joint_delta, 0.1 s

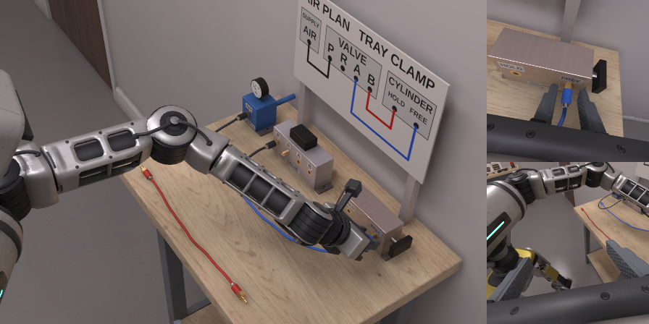R joints 59 33 -24 116 -58 89 -30, 312 -50 333, -31 84 -45, 93 37 5, 110. L joints 88 37 -111 64 -133 56 88, 673 372 55, 59 43 -69, 59 -81 0, 30. Torso joints 412. Base. Camera 472 -478 1079, -4 72 -70, 100 5 0

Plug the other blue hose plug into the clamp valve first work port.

L504503501505501505499500
